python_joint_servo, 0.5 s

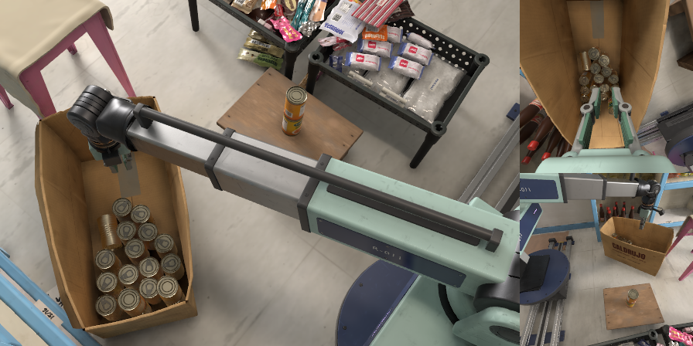R joints -13 79 143 143 0 -79 48, 762 164 394, 0 0 -100, -58 -82 0, 18. Torso joints 275. Base. Camera 236 375 1484, 24 -33 -92, -77 -63 3
arm.servo_j([-0.227, 1.377, 0.143, 0.143, -0.002, -1.381, 0.845])
arm.gripper.move(0.018)
torso.move(0.275)
base.move(0.000, 0.000, 0.000)

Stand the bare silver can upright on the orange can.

arm.servo_j([-0.295, 1.303, 0.180, 0.180, -0.002, -1.306, 0.921])
